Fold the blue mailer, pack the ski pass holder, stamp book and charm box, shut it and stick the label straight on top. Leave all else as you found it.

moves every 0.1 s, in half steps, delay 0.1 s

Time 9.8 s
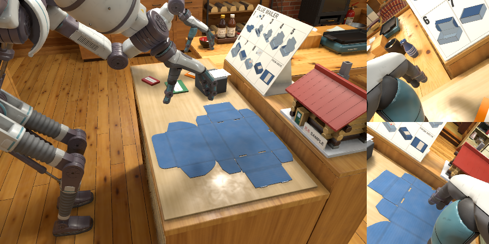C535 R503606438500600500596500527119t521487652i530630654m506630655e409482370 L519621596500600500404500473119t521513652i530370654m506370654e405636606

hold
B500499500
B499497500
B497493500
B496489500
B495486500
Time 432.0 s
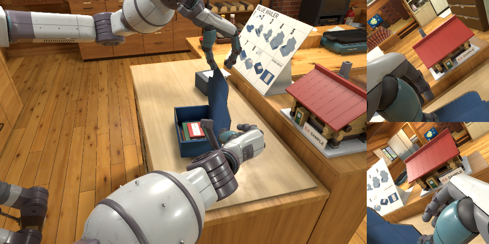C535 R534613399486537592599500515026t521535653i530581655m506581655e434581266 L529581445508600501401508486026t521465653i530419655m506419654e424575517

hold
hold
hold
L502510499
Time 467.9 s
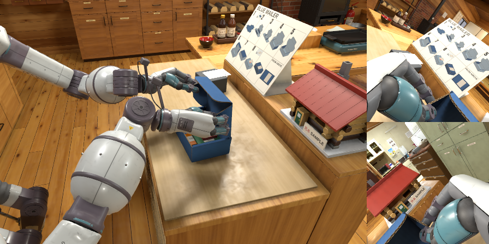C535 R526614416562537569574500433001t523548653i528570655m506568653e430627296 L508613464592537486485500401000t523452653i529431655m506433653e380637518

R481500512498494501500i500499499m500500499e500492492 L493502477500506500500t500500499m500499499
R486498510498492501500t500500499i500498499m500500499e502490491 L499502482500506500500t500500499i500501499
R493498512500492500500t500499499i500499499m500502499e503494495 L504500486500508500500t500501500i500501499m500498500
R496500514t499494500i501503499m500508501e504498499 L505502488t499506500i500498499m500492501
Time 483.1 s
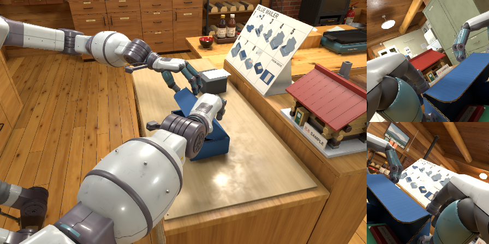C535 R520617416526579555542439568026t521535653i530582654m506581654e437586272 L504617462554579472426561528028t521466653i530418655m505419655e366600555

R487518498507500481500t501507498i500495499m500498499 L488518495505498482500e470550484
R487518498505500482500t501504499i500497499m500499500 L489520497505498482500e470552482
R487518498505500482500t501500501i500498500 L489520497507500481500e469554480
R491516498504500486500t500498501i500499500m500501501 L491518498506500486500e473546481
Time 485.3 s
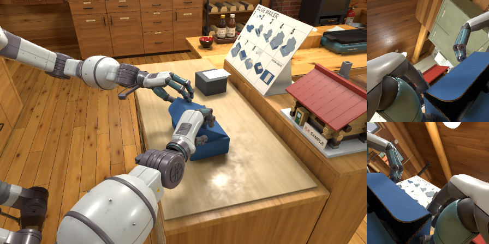C535 R515624415549562562521423561026t520535653i530582655m506580654e423606269 L499624461576561479447577534027t521466653i530418655m505419655e350625545

R502490493t501500500 Lt501499500
R502482487t500499500i500501500
R503470482499502502500m500501500
R499464484496504507500t500496500i500504500m500505500
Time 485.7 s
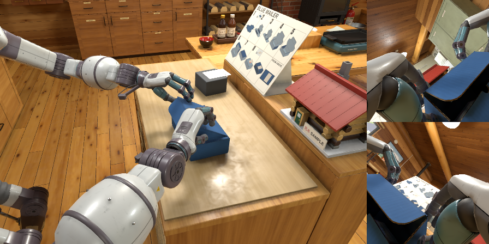C535 R515622413549562561521423561027t521534653i530582655m506580654e424604268 L499624461576561479447577534027t521465653i530418655m505419655e350625545

R490464495489508514500t500493500i500507500m500508500e489518503 Li500502499
R481472508485514519500t501490500i500510500m500511501e485548521 Lt501500500
R472478517484516522500t501489500i500511500m500511501e491560534
R468482518482518522500t501491500i500509500m500510500
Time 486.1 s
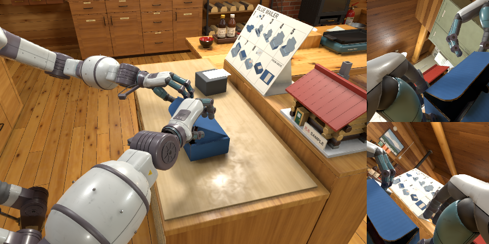C535 R513615412545572553534431564044t521526653i530591655m506590654e422607269 L499624461576561479447577534027t521466653i530418654m505419655e350625545

R465484521482518522500t500494500
R465486523482518522500
R472490525482518522500 Li500502500
R482492524484518522500
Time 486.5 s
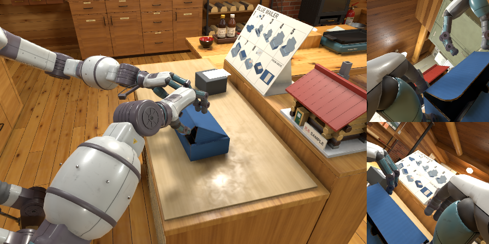C535 R505613416538584538552447567059t521519653i530598655m506598654e424616277 L499624461576561479447577534027t521466653i530418654m505419655e350625545

R489496526485520521500
R492498528489524520500
R495498533491526517500
R496500535489526518500
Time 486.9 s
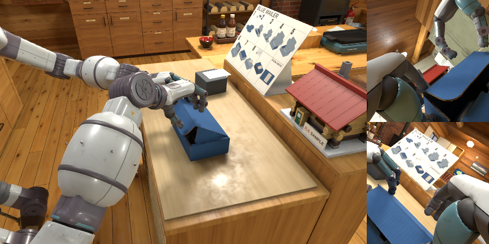C535 R502613421529593523571463560059t521518653i530598655m506598654e434620294 L499624461576561479447577534027t521466653i530418655m505419655e350625545

R496500535489526518500 Li500503500
R496500535489526518500
R495500533491526517500
R495502533491526517500
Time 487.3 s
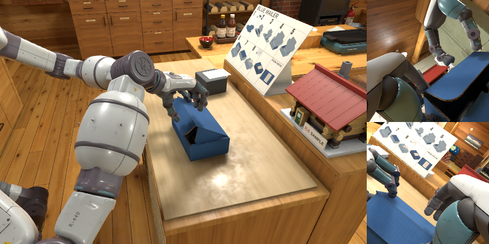C535 R501613427521597514584475549059t521518653i530598655m506598654e441622306 L499624461576561479447577534027t521466653i530418655m505419655e350625545

R497504532489526518500 Li500502499
R499508532489524518500
R501520531491516513500
R504530526495510506500
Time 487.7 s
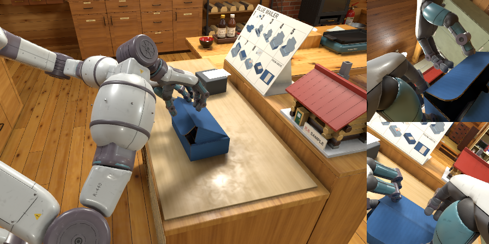C535 R500614433509599505593490534059t521518653i530598655m506598654e448621323 L499624461576561479447577534027t521466653i530418655m505419655e350625545

R505532517
R505528509e496504501
R503516503
hold
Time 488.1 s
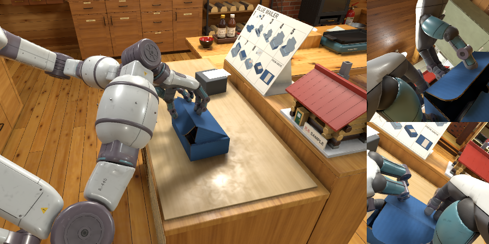C535 R501620436508600503595491531059t521518653i530598655m506598654e448623328 L499624461576561479447577534027t521466653i530418655m505419655e350625545

hold
R500504500502500493500t500504500i500498500
R502508499506500484500t500505500i500495500
R502510499508500479500t500502500i500495500
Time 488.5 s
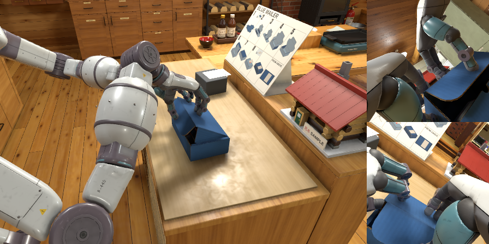C535 R501621437512599504594488531058t521520653i530597655m506598654e447623327 L499624461576561479447577534027t521466653i530418654m505419655e350625545

R502510499508500479500t500507499m500498500
R502508499504500486500i500499499
Rt500507499i500499499m500498500 Lt501499501
Ri500498500m500498500
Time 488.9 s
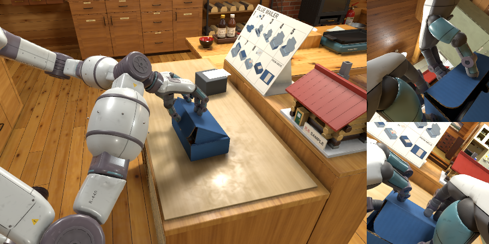C535 R502622437523597508592475531051t521524653i530594654m506597654e444626322 L499624461576561479447577534027t521466653i530419654m505419655e350625545

hold
Rt501504500i500497500m500498500 Lt500499500
R502502499t501505500i500497500
R502504501502500493500i500496500m500498500 Lt500499499
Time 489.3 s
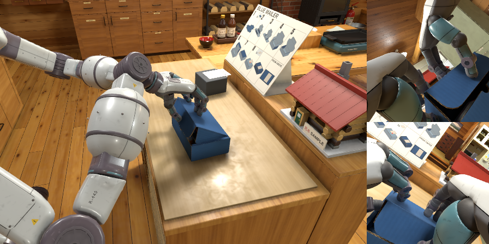C535 R502622437524597508592475531049t521525653i530593655m506595654e444627322 L499624461576561479447577534027t521466654i530419654m505419655e350625545

R504506501504500486500
R504508499507500481500t500505500m500498500 Li500501500
R504506499507500481500t501505499i500497499m500498500
Rt501505499m500498500
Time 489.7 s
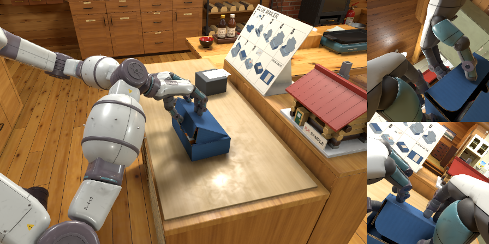C535 R503623437533594511589465530044t521528653i530590655m506593654e441628320 L499624461576561479447577534027t521466653i530419654m505419655e350625545

Ri500497500m500498500
Ri500497500 Lt501499499
hold
Rt501504500
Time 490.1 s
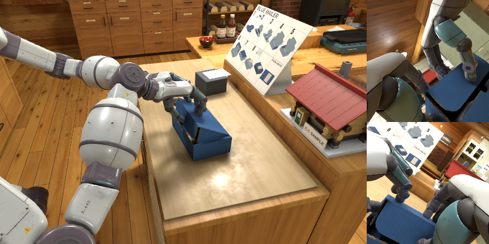C535 R503623437536593512588462529041t521529653i530589654m506591654e440629318 L499624461576561479447577534027t521466653i530419655m505419655e350625545

R501504502501500496500m500499500 L499502498499500498500t501499500
R501506502503498491500i500497500 L498504499501500496500
R502510501505498488500t501504500m500499500 L498506499503500495500
R502512499506498486500t501505500i500497500m500499500e483508478 L497506497503500495500
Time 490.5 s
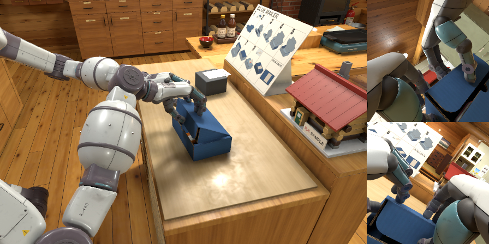C535 R503623437539591514586458529040t521529653i530588655m506590654e439630317 L499624461577560480448578535027t521466653i530419655m505419655e349626544

R500510500504498486500m500498500 L497506497501500496500
R499508498503498489500t502505499i500497499 L499504498501500496500i501500500
R500504500t502505499i500496499m500498500 L500502500
Rm500498500 Lt502499501
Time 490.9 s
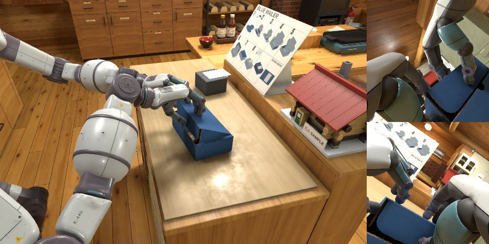C535 R504625437547587516582451529036t521531653i530587654m506589654e436632313 L499625461579558480451579536027t521466653i530419655m505419655e348629542

hold
Li499501500
hold
hold
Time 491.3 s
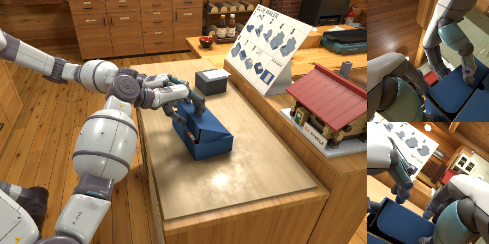C535 R504625437547587517582450529036t521531653i530587654m506588654e435632313 L499625461579558480451579536027t522465654i530418655m505419655e348630542

R500506500501500498500
R498508499505500494500
R495514497505500490500 Lt500500499
R493516498505500488500 L500498500i500499500
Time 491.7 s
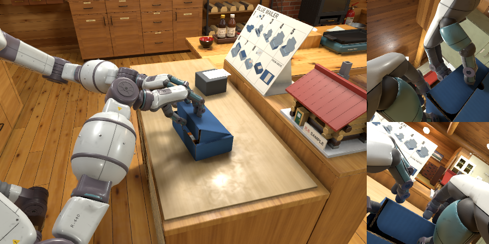C535 R503626437550584519580446528036t521532653i530587654m506589655e433633312 L499625461579558480451579536027t522466654i530419655m505419655e348630542

R493516498503500491500 L495492506t500499499
R496510499504500493500m500498499 L491484513
L489476524498504501500
L489470533496508501500
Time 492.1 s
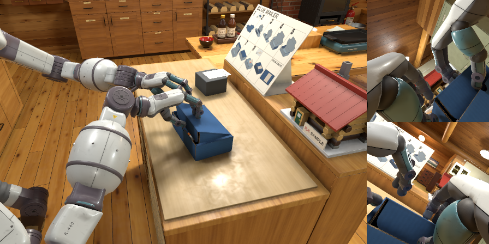C535 R502627436555581521576441527036t521532653i530587654m506589654e430636310 L497622463579558479451580536027t522466653i530418655m505419655e346626545

L493468538494514502500t499500500
L495470539494518502500
L498470540492520502500
L497470539490522503500
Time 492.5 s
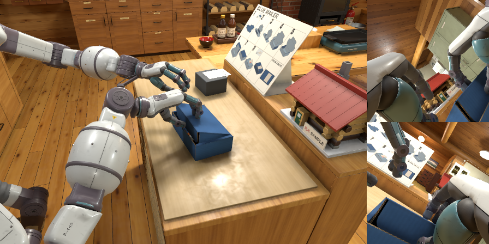C535 R502627436555581521576441527035t521532653i530587654m506588654e430636310 L496617469576558470454580538027t521466653i530418655m505419655e346615553

L498470540490522503500
L500470542493522504500
L502472543493522504500
L504472543492520502500
